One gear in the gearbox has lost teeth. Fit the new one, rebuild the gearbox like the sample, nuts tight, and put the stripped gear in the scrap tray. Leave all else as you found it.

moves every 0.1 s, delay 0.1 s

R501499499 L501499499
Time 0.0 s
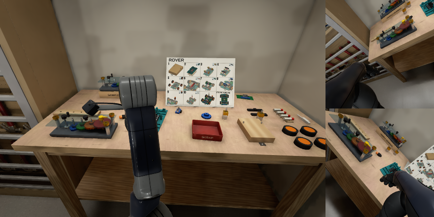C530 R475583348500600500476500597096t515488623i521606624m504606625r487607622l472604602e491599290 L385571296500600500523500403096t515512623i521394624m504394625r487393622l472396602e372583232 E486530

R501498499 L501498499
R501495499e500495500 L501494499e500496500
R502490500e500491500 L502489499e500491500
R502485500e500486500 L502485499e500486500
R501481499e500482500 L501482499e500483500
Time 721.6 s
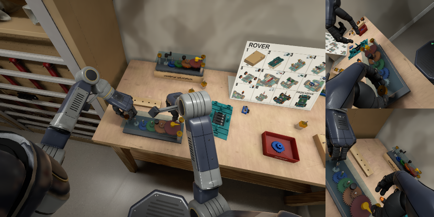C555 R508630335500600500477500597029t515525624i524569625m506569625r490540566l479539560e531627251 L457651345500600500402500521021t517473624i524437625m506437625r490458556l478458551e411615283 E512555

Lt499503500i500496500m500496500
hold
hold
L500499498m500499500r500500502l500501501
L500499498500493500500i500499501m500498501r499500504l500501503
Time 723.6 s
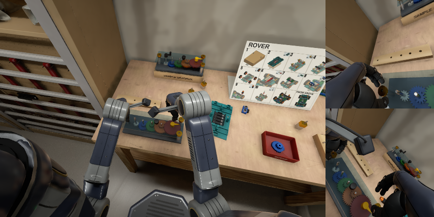C555 R508630335500600500477500597029t515525624i524569625m506569625r490540566l479539560e530627252 L456649345500600500548500412030t515476624i524431626m506431626r490460566l478461559e441632256 E512555

L500499499500459500500
L500498500500466501500
L501499499500476500500
L501502498500487500500
L501505497
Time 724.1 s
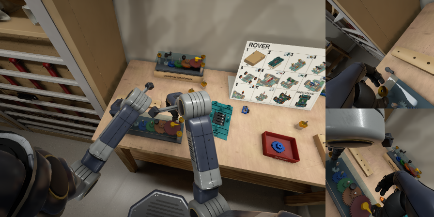C555 R508630335500600500478500597029t515525624i524569625m506569625r490540566l479539560e530627251 L456650344500600501586501449030t515476624i524431626m506431626r490460566l478461559e435628274 E512555

L500503498499500500500
hold
hold
L501500499t500499500i500502500m500501500
Lt500495500i500506500m500506500
hold
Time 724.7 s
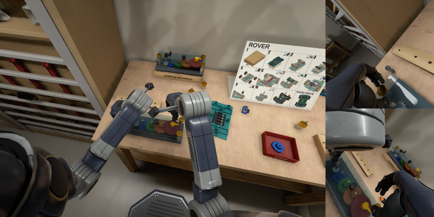C555 R508630335500600500477500597029t515525624i524569625m506569625r491540566l478539560e530627251 L456651344500600500586500449029t515475624i524432626m506432626r490460566l478461559e435628274 E512555

Lt500495500i500499500
Lt500496499i499503499m500503499
Lt501488497i499508498m500507497r500500497l501499498
Lt501484495i499510497m500509496l502499497
L501500499500506500500r500500497
L501500499500514500500t501484495i499509497r500500497l501499498
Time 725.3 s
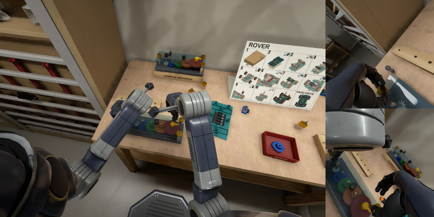C555 R508630335500600500477500597029t515525624i524569625m506569625r491540566l478539560e530627251 L456651344500600500586500448018t515470624i524438625m507437625r490460564l478461557e435629272 E512555

L500500499500524500500t501487497i499507499m499506498r500500497l500500498e501506473
L500500499500534500500t501489497r500500497l500500498
L501500499500539500500t501488496i498506498m500506498r500500497l500499498
L501500500500539500500t501487496i498507497r500500497l501499498
L501500500501539500500t501489497i498507498l500499498
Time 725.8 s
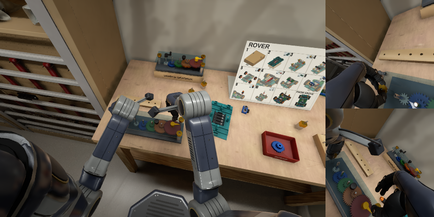C555 R508630335500600500477500597029t515525624i524569625m506569625r490540566l479539560e530627252 L456651344500600499544499410010t516465623i524439625m506440624r491460559l479460554e445632253 E512555

L501500500501540500500t501491498i499505499m500504499r499499498l500499498
L501500499501541500500t501493498i500504499m500502499
L501500499501541500500t500496499i500502500m500501500l500499498
L501500500500541500500t500497499m500500501r500498499l500500499
L501500499500541500500t500499500i499500500m500499501r500499500l500500501
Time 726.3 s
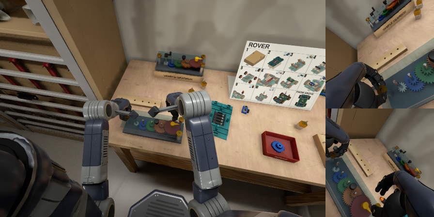C555 R508630335500600500477500597029t515525624i524569625m506569625r490540566l479539560e530627252 L456651345500600500469500405011t515467624i524440625m506441624r490459557l478458551e445632253 E512555

L501500499500541500500i500502500m500501500r500500502l500501502e452493522
L501500499500541500500r500501503l501501503
L501500498499541499500t500498500i500502500m500501500r500501504l501501503
L502500498499540499500i500499499m500498500l501501503
L501500499500540500500i499501500m501501500r500500503
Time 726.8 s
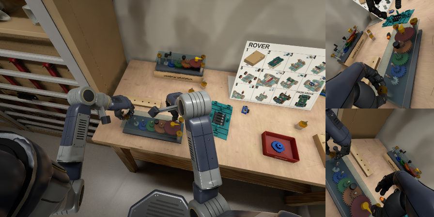C555 R508630335500600500477500597029t515525624i524569625m506569625r490540566l479539560e531627252 L457651345500600500410499456013t515468624i524441626m506440625r490459560l479460555e421625267 E512555

L501500499500541500500r500500502l500501502
L501500499500536500500e480478534
L500500500500527500500r500500501
L500500500500517500500l500500501
hold
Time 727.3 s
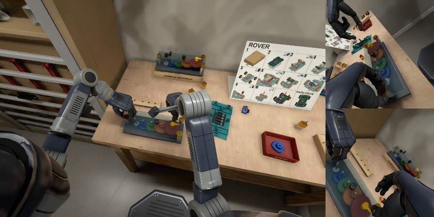C555 R508630335500600500478500597029t515525624i524569625m506569625r490540566l479539560e531627251 L457651345499600500402499519014t516469625i523441626m507440625r490459563l479461557e412616283 E512555

L500500499500501500500r500501501
hold
Lt499498499i500499499m500499499
L501500499t499499500i500498500m500499500
Lt500502500i500495500m500496500r500500501l500500501
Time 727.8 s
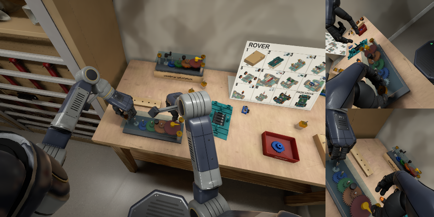C555 R508630335500600500477500597029t515525624i524569625m506569625r490540566l479539560e531627251 L457651345500600500402500522014t515469624i524440625m507439625r490460564l479461558e412616283 E512555

Lt500506500i500493500m500493500r500500502l500500502
Lt500506500i500493500m500494500
Li500495500
hold
Lm500499500
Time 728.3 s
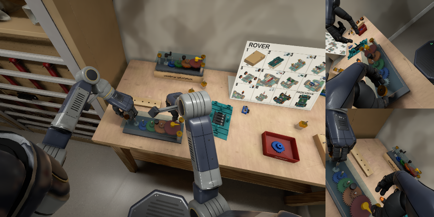C555 R508630335500600500477500597029t515525624i524569625m506569625r491540566l478539560e531627251 L457651345500600500402500522029t515476625i524432625m506431625r490460566l478461560e412616283 E512555

hold
L501499498500495500500
L501498498500485500500
L501498499500473500500
L501498499501463500500
L501498498501457500500
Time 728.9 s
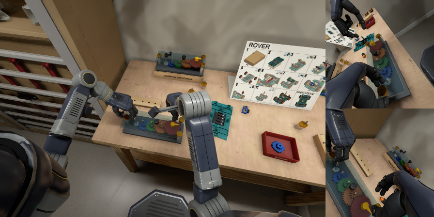C555 R508630335500600500477500597029t515525624i524569625m506569625r490540566l479539560e531627251 L457650345500600499400500491030t515476625i524431626m506431625r490460566l478461560e417622272 E512555

L501498499500455500500e532521463
L501498500500455501500
L501499499500455501500
L501499499500454500500
L501498499500454500500
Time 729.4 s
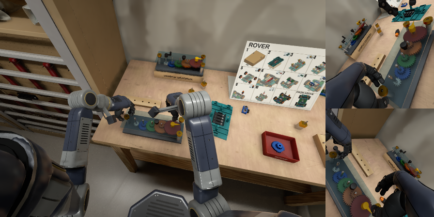C555 R508630335500600500477500597029t515525624i524569625m506569625r490540566l479539560e531627251 L456650345500600500443500418030t515476625i524431626m506431625r490460566l478461560e441632254 E512555

L501498498500455501500
L501499498500455501500
L501500499500457501500
L501501499500460501500
L501501499499461501500e457498531
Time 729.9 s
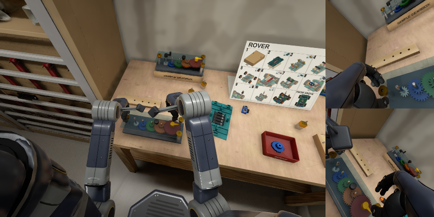C555 R508630335500600500477500597029t515525624i524569625m506569625r490540566l479539560e530627252 L456649345501600500525500403030t515476625i524431626m506431625r490460566l478461560e447632251 E512555

L500501499500459501500
L499500500500459501500
L501498500500466500500
L502498500500475500500
L501502499499486500500
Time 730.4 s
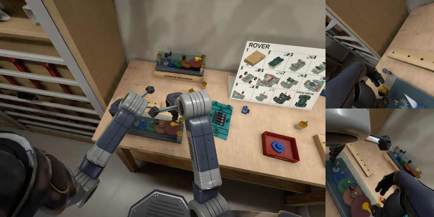C555 R508630335500600500478500597029t515525624i524569625m506569625r490540566l479539560e531627251 L456650344500600501582500443030t515476625i524431626m506431625r490460566l478461560e435629273 E512555

L501505498
hold
hold
hold
hold
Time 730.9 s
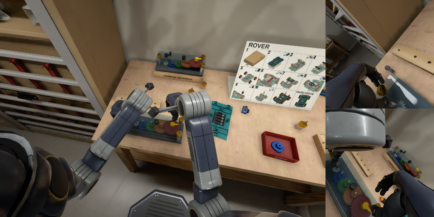C555 R508630335500600500477500597029t515525624i524569625m506569625r491540566l479539560e530627251 L456651344500600500586500449030t515476625i524431626m506431625r490460566l478461560e435628274 E512555

L500501499t500494500i500506500m500505500
hold
Lt500494500i500506500m500505500
Lt500495500i500505500m500505500
L501502499500505500500t501485496i499508498m500506498r500500499l501500499
L501502499500510500500t500496500i500503500m500503500r500499500l501500500e497502490
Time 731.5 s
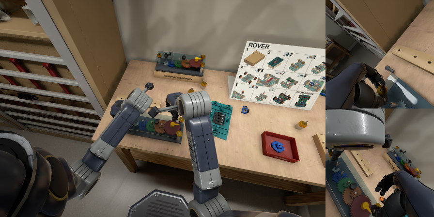C555 R508630335500600500477500597029t515525624i524569625m506569625r491540566l479539560e530627252 L456651344500600500585500447016t515469625i524438626m506438625r490460566l478461560e435629273 E512555

L501502499500516500500t501487496i499508498m500506498r500500499l501500499
L501502500500520500500t504477491i498514495m499511495r500500497l500500497
L501502500500518500500t504473489i497515494m499512494
L500501500500513500500t503482494i498510497m500506498r500500497l501500497
L500501500501507500500t502488496i498506498m501504499r500500497l501499498
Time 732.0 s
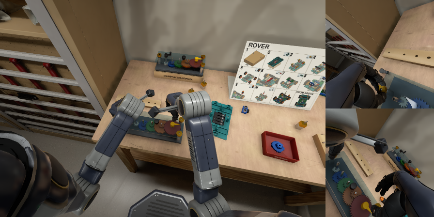C555 R508630335500600500477500597029t515525624i524569625m506569625r490540566l479539560e530627252 L456651345500600500565500424008t515465624i524442625m505442624r490460563l479461556e436631263 E512555

Lt501491498i499505499m501502500l501499498
L500501500t501493498i499502499r500500497l500500498
Lt501494498i499503499m500502499r500499497l500500498
L500501500499501500500t501496499m500501500r500499498l500499498
L500501500499505500500t500496499i499502500r499499500l500499500
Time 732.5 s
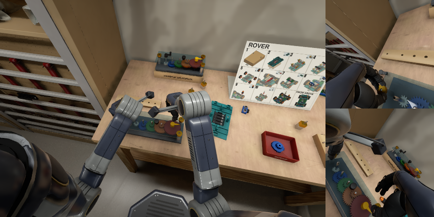C555 R508630335500600500477500597029t515525624i524569625m506569625r490540566l479539560e530627252 L456651345500600500563500423011t515467624i524441625m506440625r490459558l479460553e437631262 E512555

L500501499500510500500t500497500r500499502l500500502
L500501499500516500500m501501500r500500503
L500502499500520500500t500497500i499500500m501500500l501501502
L500502499500518500500t500497499i499500499r500501502l501501502
L500502500500513500500i499503499r500500502
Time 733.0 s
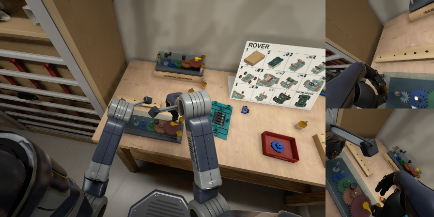C555 R508630335500600500477500597029t515525624i524569625m506569625r490540566l479539560e530627252 L456651345500600500539500408014t515468625i524440626m506439625r490459561l479460556e446632252 E512555

Li499503499m500502499
L500502500500502500500l500500501
Lt500497500i499500500m501501500r500500501
Li500502500m501501500
Lt500495500i499503500
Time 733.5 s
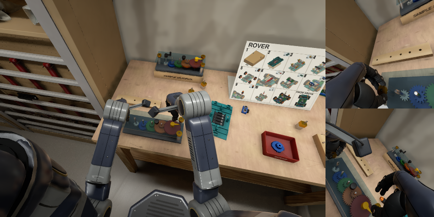C555 R508630335500600500477500597029t515525624i524569625m506569625r490540566l479539560e530627252 L456651345500600500533500406014t515468625i524440626m506440625r491459564l479461557e448632251 E512555

L501502499500502500500t500497499i499501499m500500499
L501502499500507500500t500496499i499503499m500501500
L500502500500513500500m501502500
L500502500500519500500t500498500i499501500m501501500
L500502499500519500500t500496500i499502500m501502500
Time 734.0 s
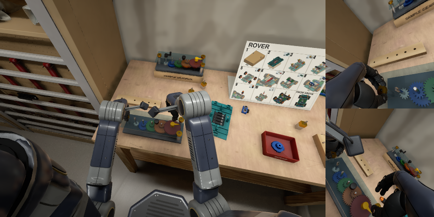C555 R508630335500600500478500597029t515525624i524569625m506569625r490540566l479539560e530627252 L456651345500600500515500401013t515468625i524441626m506440626r491459564l479461557e452632249 E512555

L500502499500515500500t500496499
L500502500500510500500t500498499i499500499m500501499
Lt500496499i499503499m500502499
hold
hold
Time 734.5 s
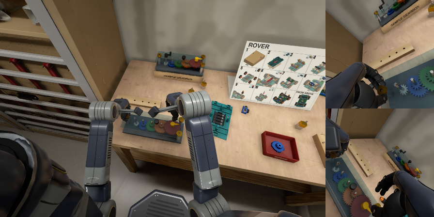C555 R508630335500600500477500597029t515525624i524569625m506569625r490540566l479539560e530627252 L456651345500600500499500400013t515468625i524441626m506440625r491459564l479461557e452632249 E512555

L501501499500505500500t500498500i499501500m501500500
L501502499500511500500t500498499
L501502499500516500500
L501502499500519500500t500496499i499503499m500502499
L501502500500518500500
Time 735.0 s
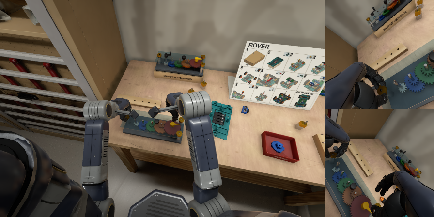C555 R508630335500600500477500597029t515525624i524569625m506569625r491540566l479539560e530627252 L456651345500600500477500403014t515469625i524441626m506439625r491459564l478461557e450632250 E512555

L501502499500513500500
L501502499500507500500t500497500i500499500m501500500
Lt500496499i500502499m501502500
Lt500497499i499501499m501500500
Lt500496499i499503499m500502499
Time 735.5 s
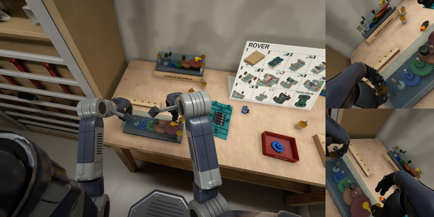C555 R508630335500600500477500597029t515525624i524569625m506569625r490540566l479539560e530627252 L456651345500600500465500406013t515468625i525441625m506440625r491459564l479461557e447632252 E512555

Lm500502500
L501502499500503500500i499503500
L501502499500508500500t500495499
L501502500500513500500e481499507
L501502499499519500500
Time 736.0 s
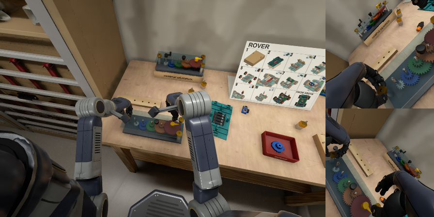C555 R508630335500600500477500597029t515525624i524569625m506569625r490540566l479539560e530627252 L456651346500600500454500411013t515469625i524442626m505440626r491459564l478461557e443632254 E512555

L500501499499519500500t500497499i499500499m501500499
L501501500500515500500t499496499m501501499
L501501499500509500500i499502499
L501501499500504500500
Lt500497500i500501500m500501500
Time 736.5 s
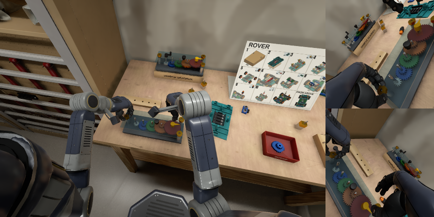C555 R508630335500600500477500597029t515525624i524569625m506569625r490540566l479539560e530627252 L456651345500600500435500424013t515468624i524441625m506440625r491459564l479461557e434631257 E512555

hold
hold
L501501499500503500500t500496499i499503500m500501500
L501501499500508500500
L501502500500514500500
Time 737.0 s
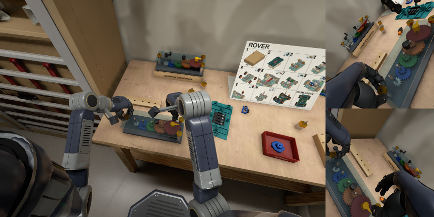C555 R508630335500600500477500597029t515525624i524569625m506569625r490540566l479539560e530627252 L456651345500600500431499428013t515468625i524441626m505440626r491459564l479461557e432630259 E512555

L501502500500519500500
L501502499500518500500t499497499i499500499m501500499
L501502499500515500500i499499499
L501501498500510500500i499501499
hold
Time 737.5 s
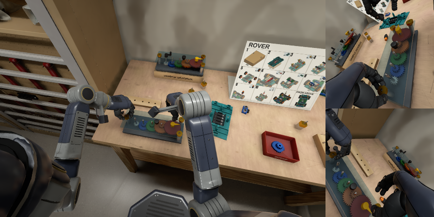C555 R508630335500600500477500597029t515525624i524569625m506569625r490540566l479539560e531627252 L456651345500600500413500450014t515469624i524440625m506439625r491459564l479461557e424627264 E512555

L501501499t500491498i500506499m500504499
Lt501486497i499507498m500507498r499500498l500499498
Lt501487496i499505498m500505498r499500497
L501501499500503500500t500491498i499504499m500504499l501499498
L502501499500508500500t500492498m500502500r500500497l501499498
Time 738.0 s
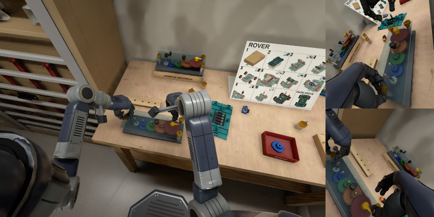C555 R508630335500600500477500597029t515525624i524569625m506569625r490540566l479539560e531627252 L456651345500600500412500452010t516466624i524441625m506441624r490459561l478460555e423627265 E512555

L502501499500514500500t500495499i499502499m501501500l500499498
L502502499500519500500t500496499m501500500r500499498l500500499
L501501499500519500500t499496499i499501499r500499500
L501501499499515500500t499495499i499503500m500502500r500500501l501501501
L501501499500509500500r500500502l501501502
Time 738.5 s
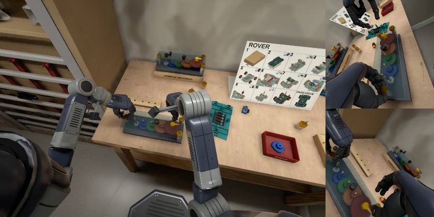C555 R508630335500600500477500597029t515525624i524569625m506569625r490540566l479539560e531627252 L457651345500600500402500480013t516468625i524440625m506440625r490459560l478459554e417622272 E512555

L502501499500504500500r500500502
Lt499497499i499501499m501500499r500500502l501501502
Lt499495499i499503499m501501499r500500502
Lm501501500l500500501
L501501499500503500500t500495499
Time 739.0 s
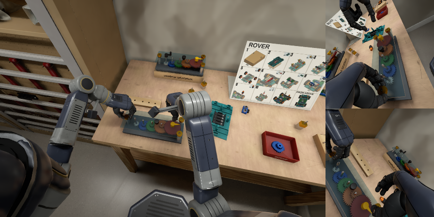C555 R508630335500600500477500597029t515525624i524569625m506569625r490540566l479539560e531627252 L457651345500600500401500483012t515468625i524441626m506441625r490459563l479461557e416622273 E512555

L501501498500508500500r500500501l500500501
L501501498500514500500t500496499
L501501499500519500500
L501501499500519500500
L501501499500515500500t499497499i499500499m500499499
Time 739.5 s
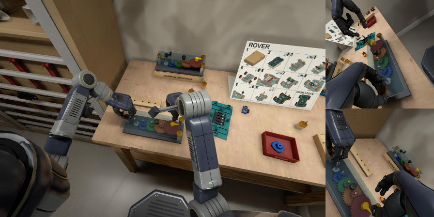C555 R508630335500600500477500597029t515525624i524569625m506569625r490540566l479539560e531627251 L457651345500600500400500510013t517469625i524442626m506440626r490459564l478461558e413618280 E512555

L501501498500509500500t498495499i499502499m500501499
Lt498497499i500500499m500500499
Lt499495499i500502500m500502500
hold
Lt499494499
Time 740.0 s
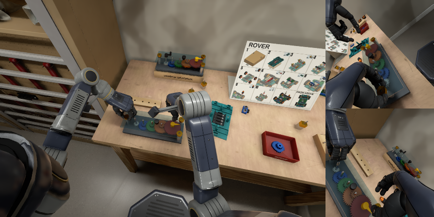C555 R508630335500600500477500597029t515525624i524569625m506569625r490540566l479539560e531627252 L457651345500600500402500518013t516469625i524442625m506440625r490459564l479461558e413617282 E512555

Lt499494499
Lt499496499i499500500m500501500
Lt499501499i500495500m500496500r500501501l500500501
Lt499506500i500490500m500492500r500501502
Lt499506500i500491500m501492500l500500502
L501501500
Li500496500
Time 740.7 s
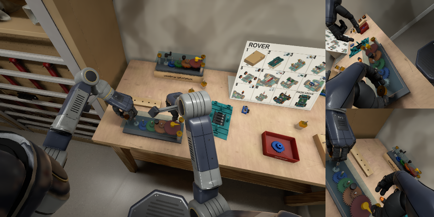C555 R508630335500600500477500597029t515525624i524569625m506569625r491540566l479539560e531627252 L457651345500600500402500518027t516474625i524433625m506433625r490460566l478461559e413617282 E512555

Ll501500500
Li500499500
hold
hold
L500500499500494501500e498501495
L500500499500484501500
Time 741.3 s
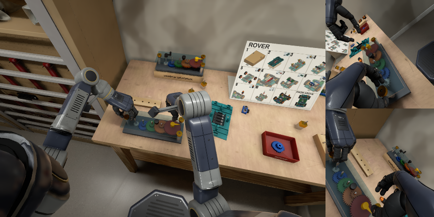C555 R508630335500600500477500597029t515525624i524569625m506569625r491540566l479539560e530627251 L457651345500600500401500517030t516475625i524430625m507430625r490460566l479461560e412617281 E512555

L500499499500472501500
L500498499500461500500
L501498499501456500500
L502497498501456501500
L502497498500456500500
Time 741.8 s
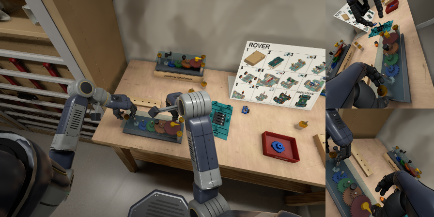C555 R508630335500600500477500597029t515525624i524569625m506569625r490540566l479539560e531627251 L457651345500600500412500453030t516475625i524431625m507430626r490460566l479461560e426628263 E512555

L501497499500456500500
L501498499500456501500
L501499499500456501500
L501499499500456501500
L501499499501456501500
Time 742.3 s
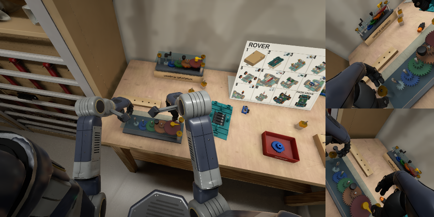C555 R508630335500600500478500597029t515525624i524569625m506569625r490540566l479539560e530627252 L456650345501600499478499403030t516475625i524431625m507430626r490460566l479461560e450632250 E512555

L501499499501463501500
L501500499500473501500
L500502500500484501500
L500504500500494500500
L500504499
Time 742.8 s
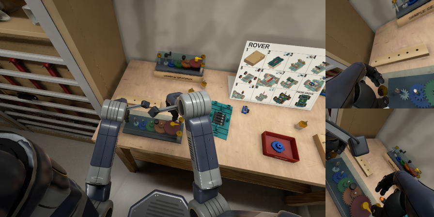C555 R508630335500600500477500597029t515525624i524569625m506569625r490540566l479539560e530627251 L456650345500600500530500405030t516475625i524431625m507430626r490460566l479461560e449632250 E512555

L501502498
hold
hold
hold
hold
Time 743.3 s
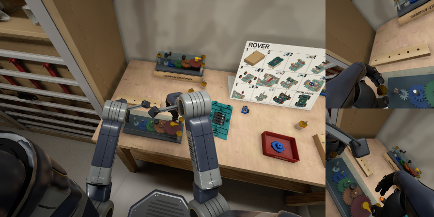C555 R508630335500600500477500597029t515525624i524569625m506569625r491540566l479539560e530627252 L456651345500600500530500405030t515475625i524431625m507430626r490460566l479461560e449632250 E512555

Lt500494500i500505500m500506500
hold
Lt500494500i500505500m500506500
Lt500495500i500505500m500505500
L500501499500501500500t500488497i499506499m499506498l500500499
